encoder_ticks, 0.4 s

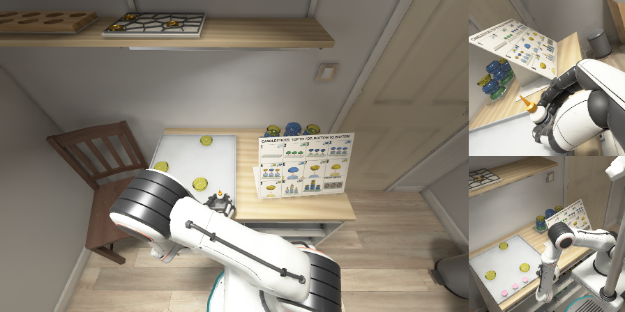R joints -72 55 117 -85 93 -139, 409 218 53, 92 -17 -36, -18 -98 0, 28, tips 21 39 177, 34 88 178, 9 89 178, -14 58 84, -30 57 77. Torso joints 586. Base. Head 0 50. Camera 17 159 828, 64 0 -77, 0 -100 0
1232,2671,3375,1079,3109,471,28,21,39,177,34,88,178,9,89,178,-14,58,84,-30,57,77,586,0,0,2048,2047,2622

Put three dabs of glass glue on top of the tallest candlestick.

1229,2602,3408,1080,3135,438,14,21,45,176,33,85,177,9,87,177,-15,59,83,-30,57,77,586,0,0,2048,2047,2622
